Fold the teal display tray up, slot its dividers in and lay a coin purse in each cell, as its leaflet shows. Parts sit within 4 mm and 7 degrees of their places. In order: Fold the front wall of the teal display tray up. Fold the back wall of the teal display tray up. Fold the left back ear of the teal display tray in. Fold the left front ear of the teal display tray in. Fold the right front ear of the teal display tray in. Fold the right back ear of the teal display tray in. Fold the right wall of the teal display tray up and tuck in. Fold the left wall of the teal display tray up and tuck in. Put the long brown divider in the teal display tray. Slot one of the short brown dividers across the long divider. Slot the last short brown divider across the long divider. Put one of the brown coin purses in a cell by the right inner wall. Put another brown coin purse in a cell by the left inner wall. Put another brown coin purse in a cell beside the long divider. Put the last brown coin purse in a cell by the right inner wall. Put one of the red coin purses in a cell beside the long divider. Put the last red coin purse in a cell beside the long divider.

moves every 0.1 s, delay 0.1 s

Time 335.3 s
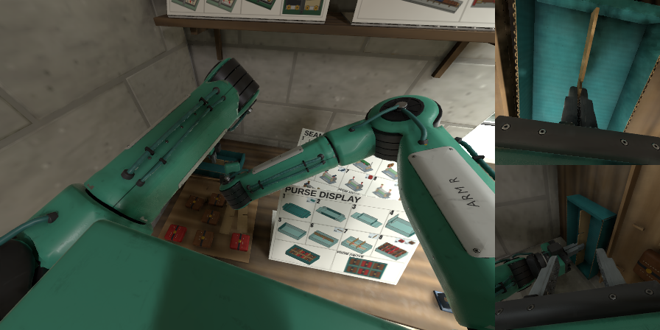C550 R486629352485557581511582444054e574551312 L458664394501600500523500597002e493544336 E517549

L501503499
L501504498
L500504498
L500503499
L500501499
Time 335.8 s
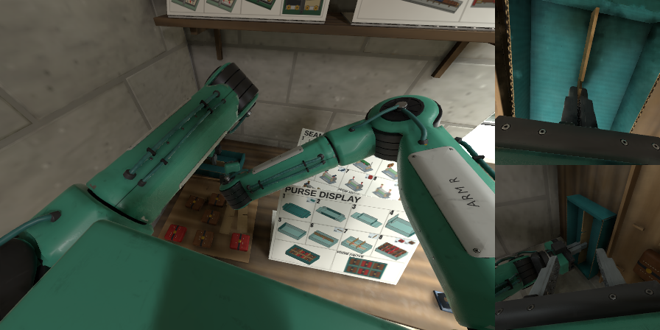C550 R486629352485557581511582444054e574551312 L459666394501600500523500597002e492546336 E517549

hold
hold
L500501499500500500514
L500501499500500500508
hold
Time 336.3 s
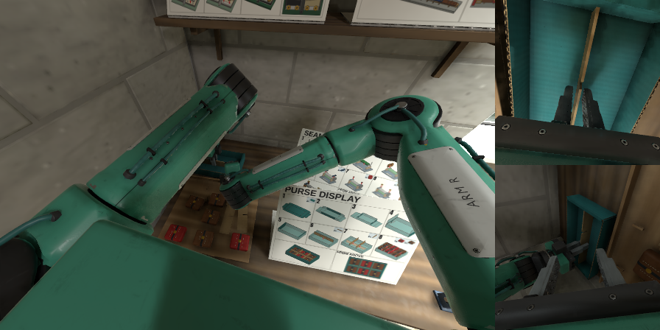C550 R486629352485557581511582444054e574551313 L458667394501600500523500597016e492546337 E517549

hold
hold
L501498498
hold
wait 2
R500500497494503500496 L500494499500500500516
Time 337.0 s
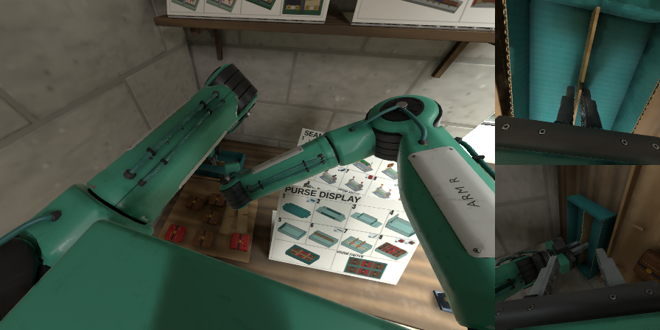C550 R486629352485557581511582444054e574551312 L459667394501600500523500597010e492546337 E517549

R499501495488506500500 L500489499
R499502494486507500500 L500486499
R499502493486507500500 L501486498
R499502493486507500500 L501487498
R499501493485507500500 L501487499
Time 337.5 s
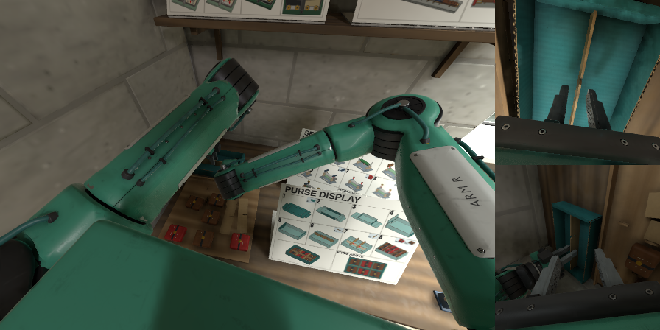C550 R486630350492571570505570429050e574550313 L459662394501600500523500597026e493543336 E517549

R499502493485507500500 L500487499
R498501493486507500500 L500487499
R498501493486507499500 L500487498
R498501492486508500500 L501487497500499500500
R500502492489510502500 L502486494499494499500
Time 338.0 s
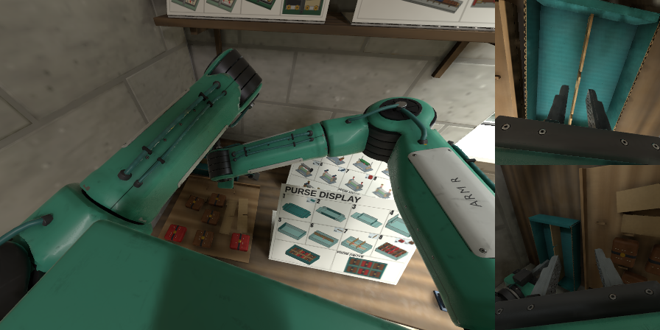C550 R485631347500587549495549413050e571552313 L458656394501600500523500597026e494539334 E517549

R501503493493513503500 L502485490498488497500
R502503494495515504500e499507500 L503484488497485496500
R501503493495515504500 L502484487497484496500
R501502494495514504500 L502484487497484496500
R501501494495514504500 L502483487497484496500e498487498
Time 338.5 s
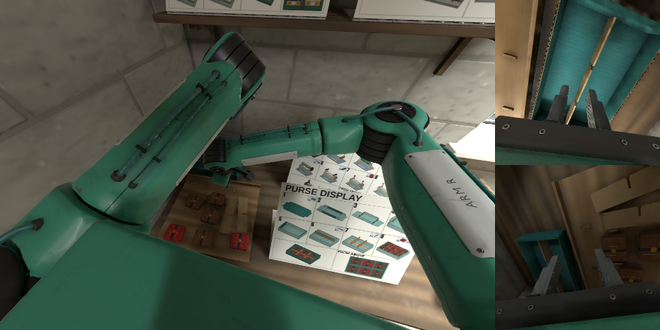C550 R485631344505594535472535411050e570554313 L459647390506600497503503600026e495532331 E517549

R501503493495515504500 L503485487497485497500
R501503493495515505500 L503485488497485497500
R501503493495514505500 L503485488497484496500
R501502493495514504500 L502484488498484496500
R500502493495514504500 L502484487498484496500
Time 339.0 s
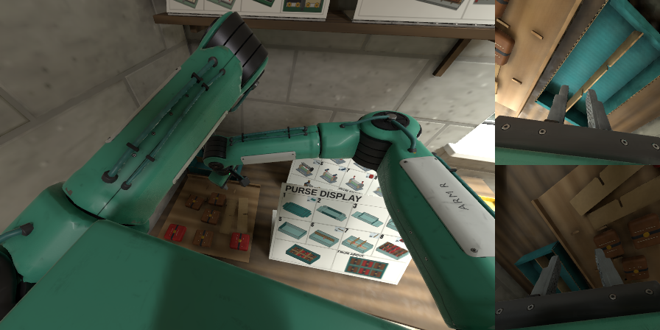C550 R485634341505597524447523419050e571559313 L460640384514599495475509596026e495525329 E517549

R500502493495515504500 L502485487497485496500
R501502493497516504500 L504487487495486495500
R501502494499516503500 L506490487493486495500e493494501
R500502494501516503500e500503500 L507492487491486494500
R500501493501517503500 L507491487491487494500
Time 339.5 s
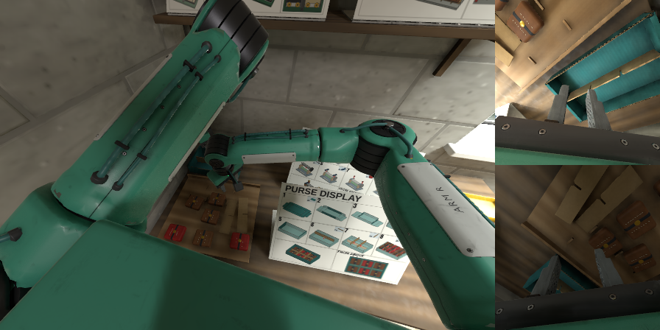C550 R485635338504599517425514436050e572564313 L462633378524597493450519585026e494519327 E517549

R500501493501517503500 L508491486492487494500
R501501493501517503500 L509491486492487494500
R501501493501516503500 L509491486492487494500
R501501494501516503500 L508491487492487494500
R500501493501517503500 L507491487492487493500
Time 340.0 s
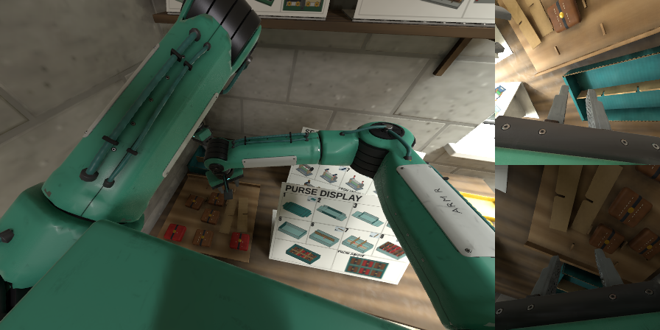C550 R485636335504598517408510462050e573565313 L466629371537592486435537566026e491516326 E517549

R500501493500517503500 L507492487492487493500
R501502493500517503500e503504499 L507491487492486494500
R501502494501517503500 L508491488492486494500
R501501494501517503500 L508491488492487494500
R500502493501517503500 L508491488491487494500
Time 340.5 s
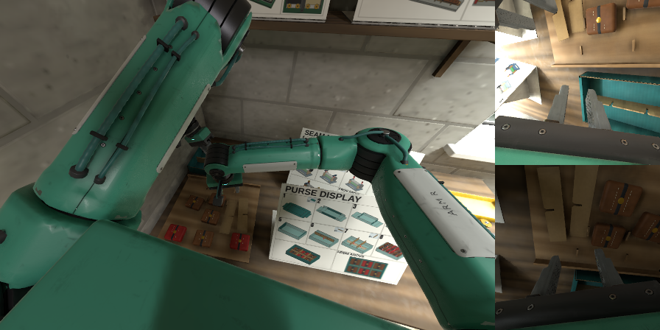C550 R485638332504598517400505493050e573569313 L469626365551584484426553542026e488513327 E517549

R500501493501517503500 L507490488491487494500
R501501493501515503500 L507491488492488494500
R501500496501509502500 L505494492496492496500
hold
hold
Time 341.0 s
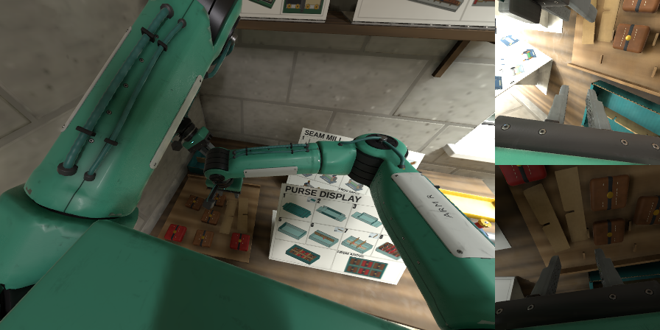C550 R485639330504598517402500519050e574572312 L473622360562577485426564518026e485510327 E517549

hold
B496500500
L500499499 B483499500
R500499497500500500500 B468498500
B458497500
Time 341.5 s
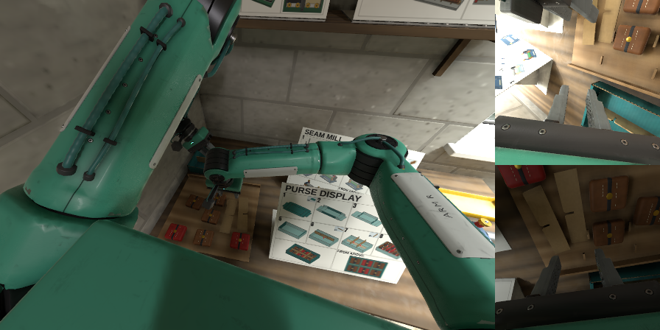C550 R484640329504599517402500519050e573572310 L473623359563576485426564518026e484510325 E517549

B457497500
B466498500
B483499500
hold
hold
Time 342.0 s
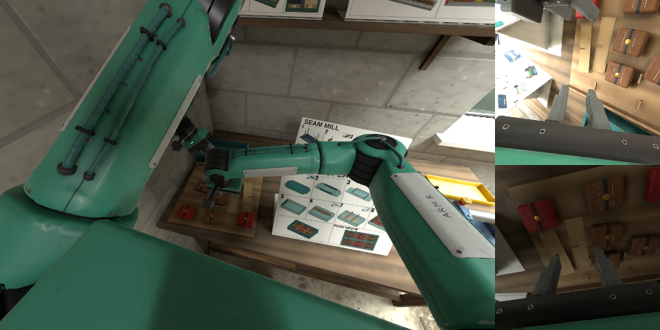C549 R485639332504598518402500519050e575573316 L473621362563577486426564518026e485511331 E517549

hold
hold
hold
hold
hold
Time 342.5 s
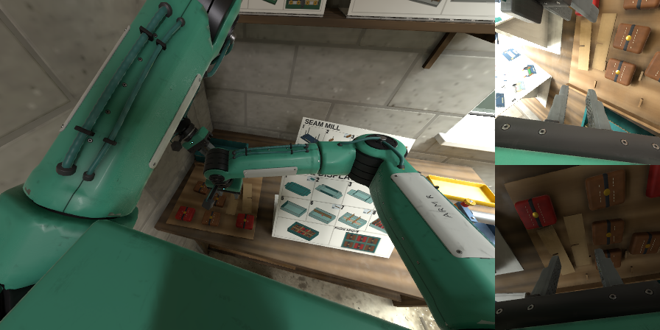C550 R484639330504598517402500519050e574572312 L473622360563576485426564518026e485510327 E517549

hold
hold
hold
R501512498499500500503
R501527499497500501500
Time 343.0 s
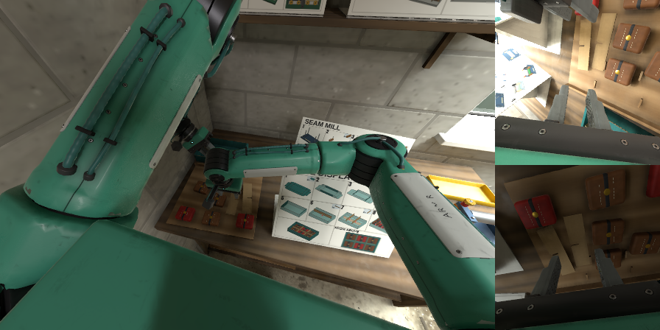C550 R484639330504598517402500519050e574572312 L473622360563576485426564518026e484510327 E517549

R502534499496500501495
R502532500496499501500
R502532500497499501500
R502530499497500501500e499516496
R501518498
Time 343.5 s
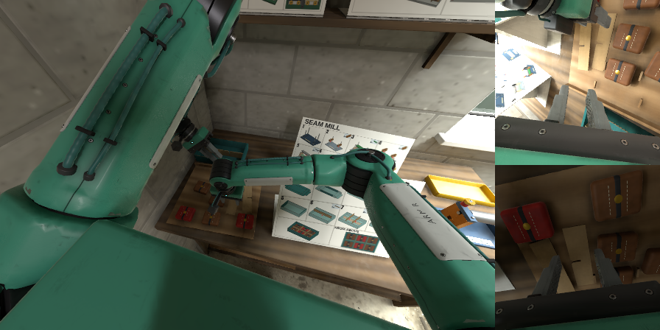C550 R485656330502599511402500519048e574583310 L473622360563577485426564518026e484510327 E517549

R501506499
hold
R501499499
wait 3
R500498499
hold
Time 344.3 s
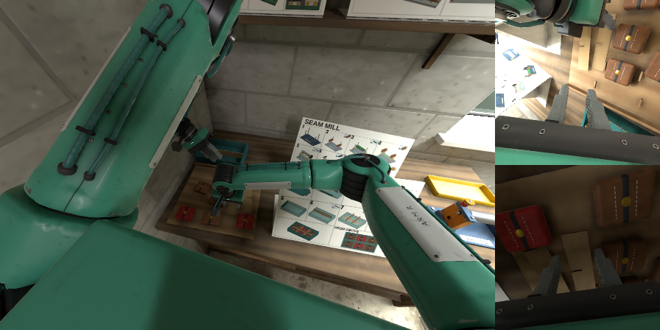C550 R485661330502600509402500519048e573585310 L473623360563576485426564518026e484510327 E517549

hold
R501499498
hold
R501500499
R501503499
R501505498
R501505498
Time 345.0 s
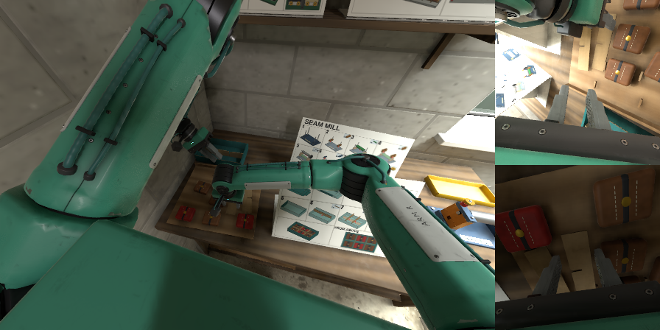C550 R485661330502600509402500519048e573585310 L473623360563577485426564518026e484510327 E517549

R501505499
R501505499
R501504499
hold
hold
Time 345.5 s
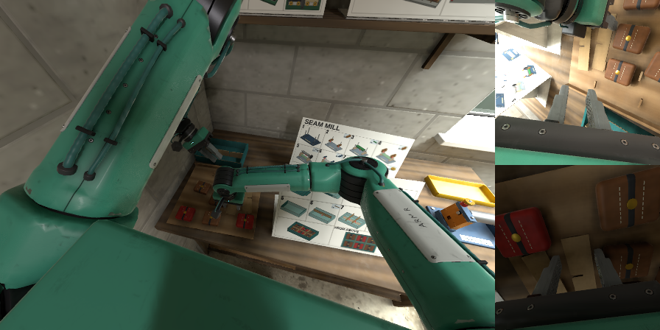C550 R485664330502600509402500519048e573587309 L473623360563577485426564518026e484510327 E517549

hold
R501501498
R501504499
R501505499
R500504498
R500504498
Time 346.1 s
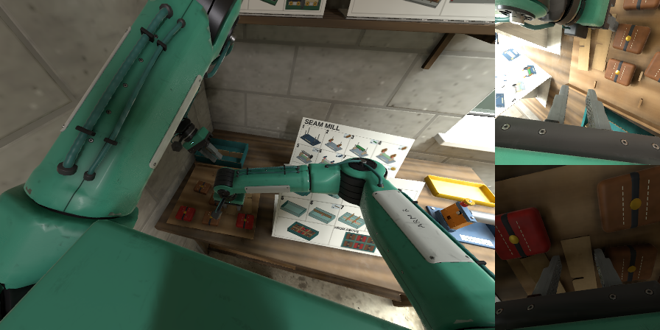C550 R485666330502600509402500519048e573588309 L473623360563577485426564518026e484510327 E517549

R501504499
R501503499
R501501499
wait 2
R501501499500500500486
hold
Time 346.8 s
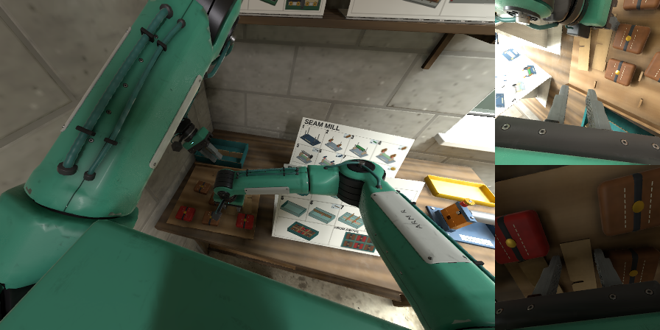C550 R485668330502600509402500519048e573589309 L473623360563577485426564518026e484510327 E517549

hold
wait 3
R501496499
R501490499
R501485500
R501484499
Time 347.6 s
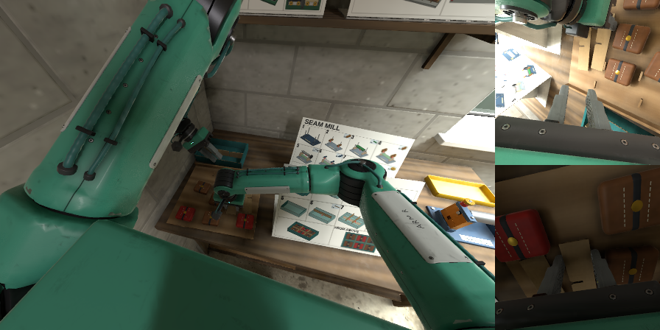C550 R485666330502600509402500519039e573589309 L473623360563576485426564518026e484510327 E517549

R501485499
R500487499e501491503
R500491499
hold
hold
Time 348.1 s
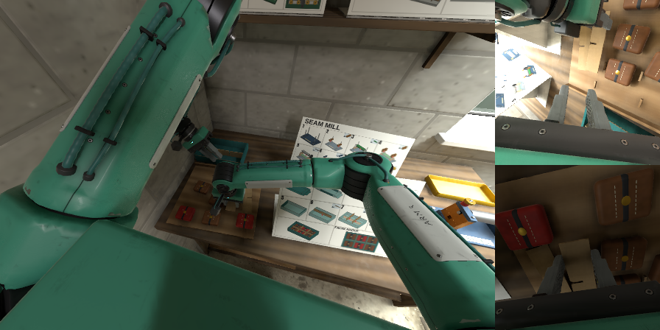C550 R485659330502600509402500519039e574584310 L473622360563576485426564518026e484510327 E517549

hold
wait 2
R498492502501500505500
R496484505502501511500
R496480506503502513500
R496481505503502513500
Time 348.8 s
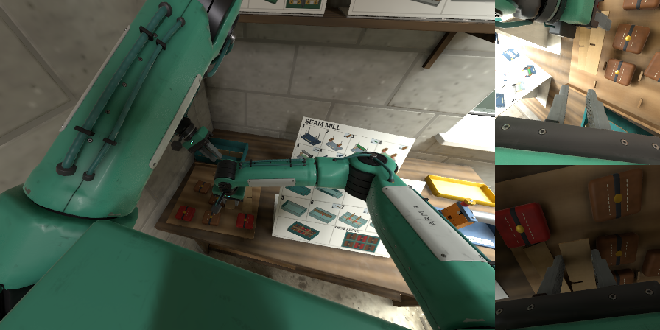C550 R485657331497599510402495519039e578584310 L473622360563576485426564518026e485510327 E517549

R496481505503502513500
R495481506503501513500
R495481505503501513500
R496481505503502513500e518503494
R495482505503501513500
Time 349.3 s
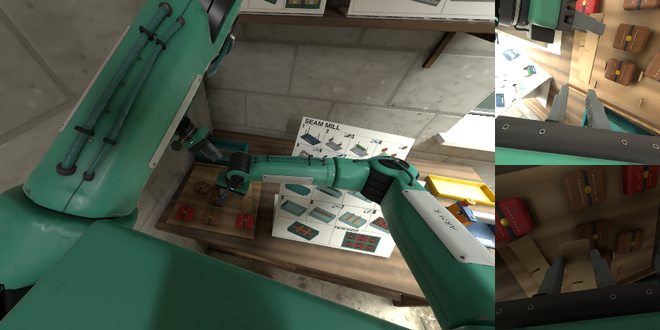C550 R482646335472595516407469521039e588585307 L473622360563576485426564518026e484510327 E517549

R495485506503500513500
R494486505503500514500
R495486505503500514500
R495486505503500513500
R494486505503500513500
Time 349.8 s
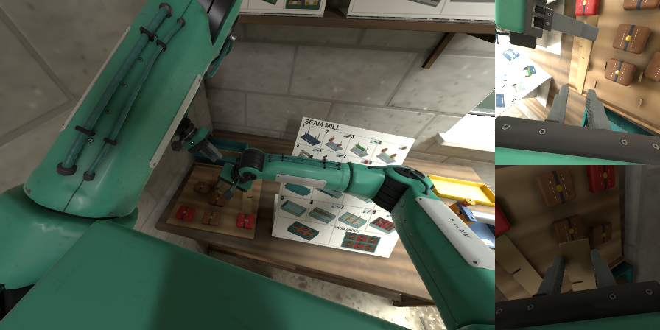C550 R479638338451584521418447520039e596590303 L473622360563576485426564518026e484510327 E517549

R494485505504500513500
R494485505504500513500e510509492
R495485505503500513500
R495486505503500512500
R497491502502500508500
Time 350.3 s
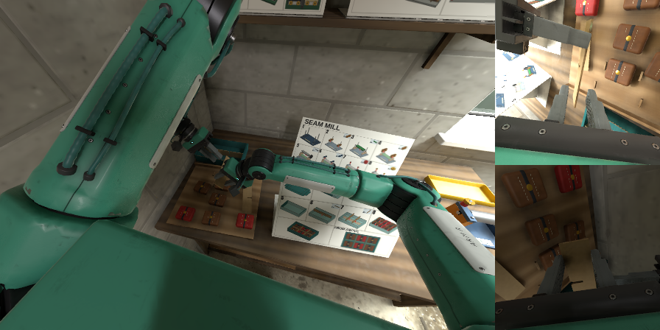C550 R476631342433570525432428516039e601595299 L473622360563577485426564518026e484510327 E517549

hold
hold
hold
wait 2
R500500498
hold
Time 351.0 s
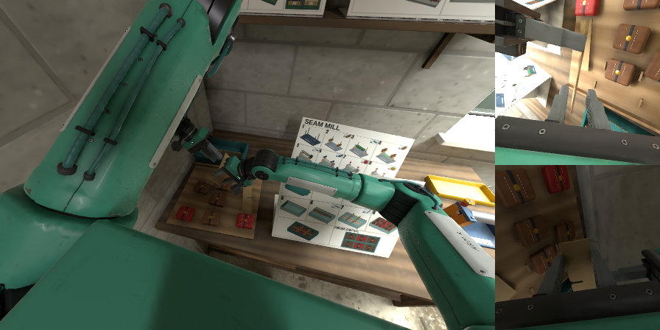C550 R475629343428564526437424515039e602598297 L473622360563577485426564518026e484510327 E517549

hold
hold
R495494500
R491490501
R489487502
R489487502
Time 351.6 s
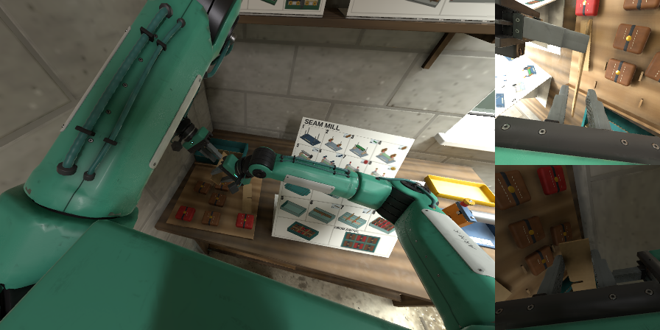C550 R472627343428564526437424515039e600597299 L473622360563577485426564518026e484510327 E517549

R490487501
R491489501
R494493500
hold
hold
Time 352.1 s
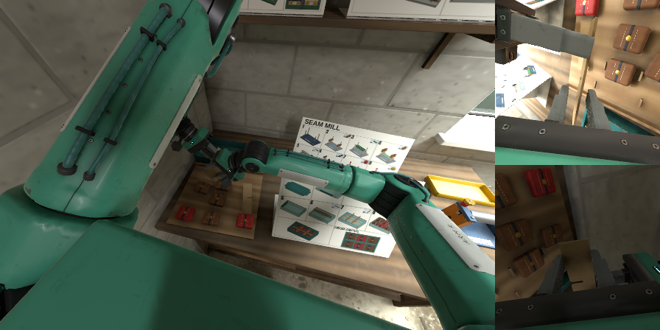C550 R468622344428564526437424515039e596595301 L473622360563577485426564518026e484510327 E517549

hold
hold
L500499499500500500474
hold
hold
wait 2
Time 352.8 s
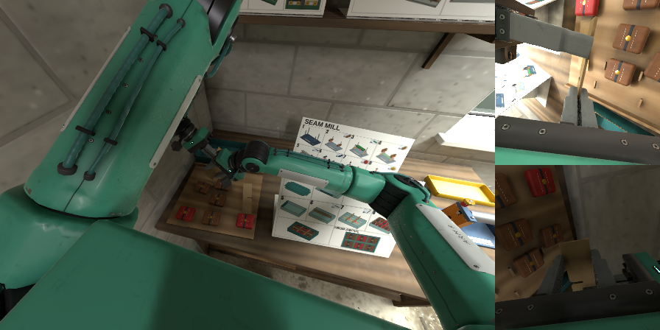C550 R468622344428564526437424515039e596595301 L472622360563577485426564518002e484510327 E517549

hold
R500499499500500500514
R500499499500500500513
hold
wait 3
R508492496
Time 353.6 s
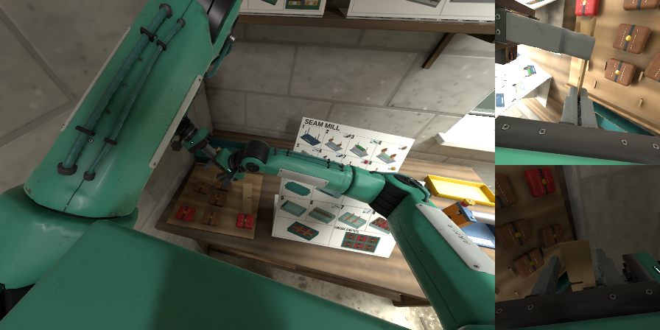C550 R468622344428564526437424515052e596595301 L473622360563576485426564518002e484510327 E517549

R516488493500500499500 L501500501500500501500
R520497490500500493500e514485500 L502505512501500505500
R519510489499499487500 L502510526503500509500
R519517490498498484500 L502513533503500511500
R518517490498497483500 L501514534503500512500
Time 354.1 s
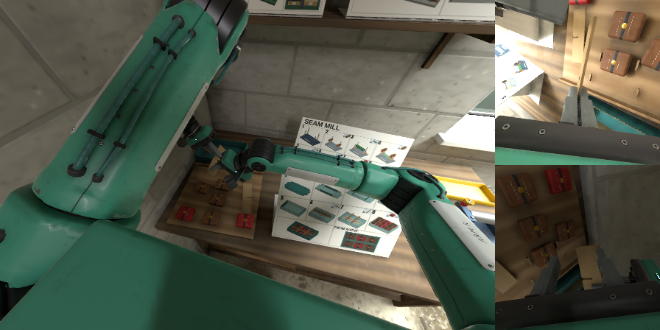C550 R476623341436573525428432515052e600589302 L473625368556582486420557519002e487513328 E517549

R518517489498497483500 L501513534504500512500
R518516489498498483500 L501512534504500512500
R519516489498498483500 L501512534504499512500
R519517490498498483500e492483507 L502512534504499512500
R518522492499497484500 L504516533503500511500
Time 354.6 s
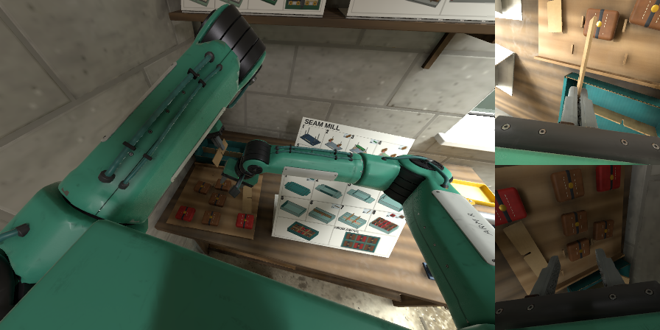C550 R486632336460590520411457514052e598581304 L473633387537593491410538522002e494524329 E517549

R516527494499497486500 L505519531503500511500
R516530494499497487500 L506521530503500512500e505531507
R516529495499496487500 L506521530503500512500
R516529494499496487500 L505521531503500512500
R516529494499497487500 L505521531503500512500
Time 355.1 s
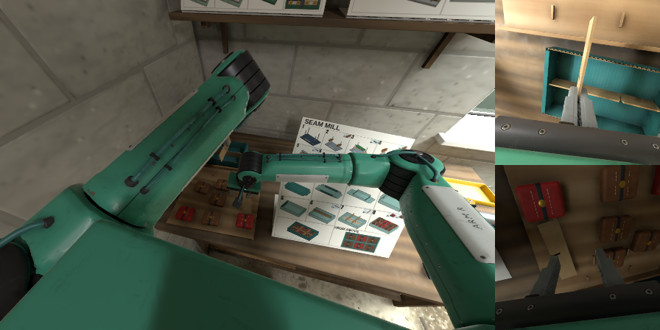C550 R494647333483597516402482508052e594579306 L476643404517598495404517523002e497539332 E517549

R516529494499497487500 L505520530503500512500
R515526495499496488500e489502503 L505518528503500511500
R510516497499498492500 L503511517503500507500
hold
L499498499
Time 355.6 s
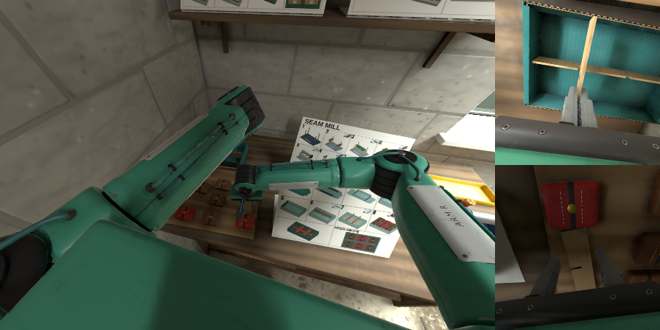C550 R501659331501599514400500504052e589580307 L478652417499600499403500524002e497556334 E517549

hold
hold
L500500499
hold
hold
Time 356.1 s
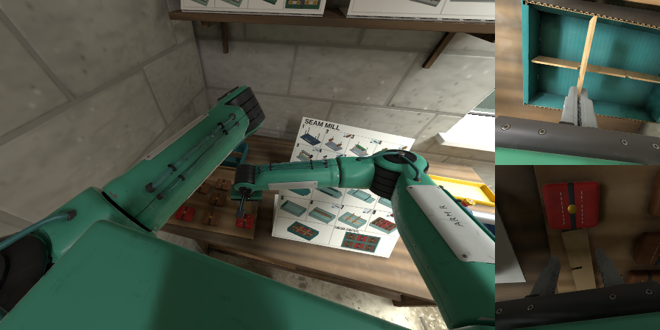C550 R501659331501599514400500504052e589580308 L478652417500600499403500524002e497556335 E517549

R501499499
hold
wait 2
L500500497
L500501496500499500500
L500501496
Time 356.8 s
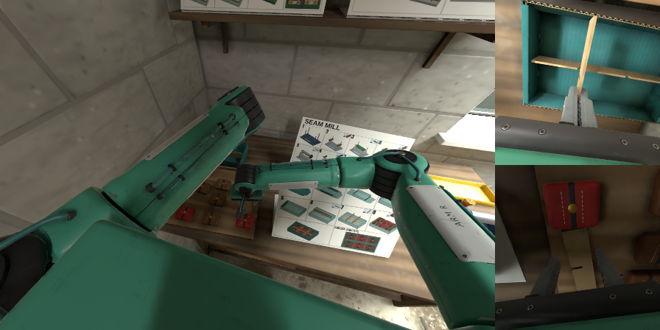C550 R501659331501599514400500504052e589580308 L478652417500600499403500524002e497556335 E517549

L500501496
L500502497
L500503498
L500504498
L500503498
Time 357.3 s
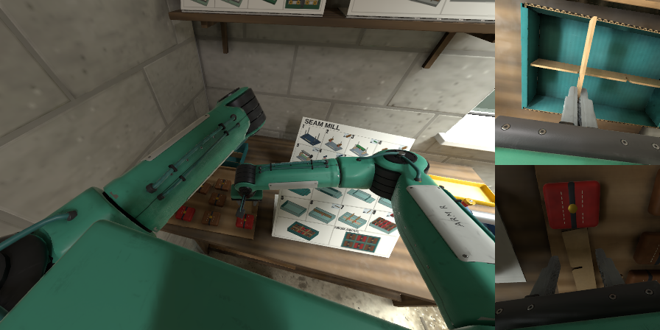C550 R501659331501599514400500504052e589580308 L478654416500600499403500523002e497556334 E517549

L501501499
hold
L500499499
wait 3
L500499498
L499500498
L499501499
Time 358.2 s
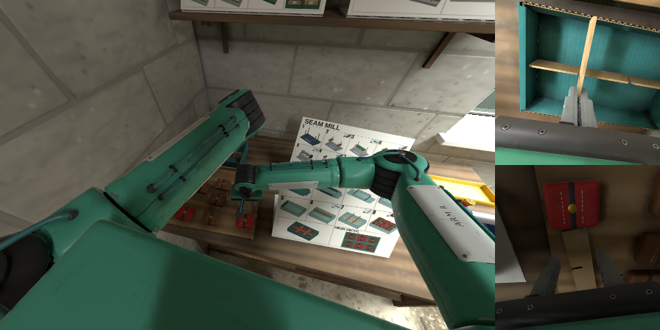C550 R501659331501599514400500504052e589580308 L478655416500600499403500523002e497557334 E517549

L499502499
L500502499
L500503498
L500503498
L500503498
